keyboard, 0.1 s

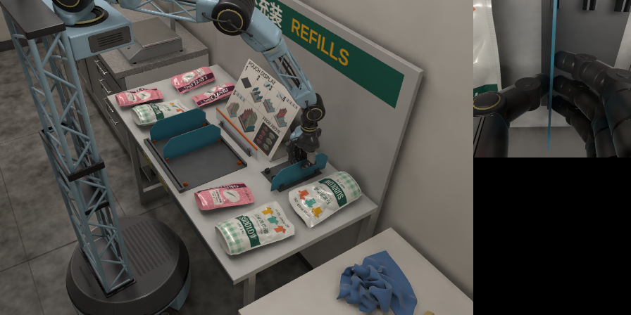R 265 1197 1347, -3 100 5, -51 -6 86, 0, tips 0 -13 176, 30 9 178, 0 10 178, -30 9 178. Camera 1301, 0 66 75, 100 0 0

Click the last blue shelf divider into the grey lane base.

> r1 thumb 0 2 -1 index 0 -1 -1 middle 0 -1 -1 ring 0 -1 -1
